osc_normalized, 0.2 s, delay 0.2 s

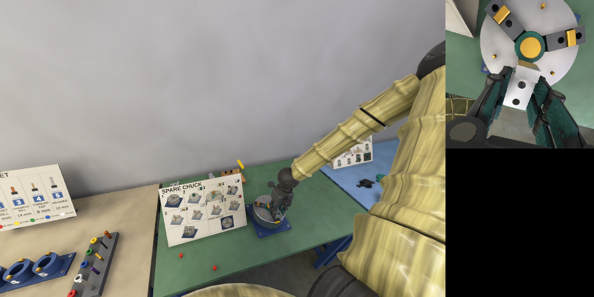R 430 -462 151, 1 0 -100, -15 -99 0, 33. Base. Camera 131 -37 832, 76 -33 -57, -40 -92 0

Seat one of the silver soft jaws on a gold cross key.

[0.002, -0.002, -0.027, 0.000, 0.000, 0.000, 0.58, 0.000, 0.000, 0.000]
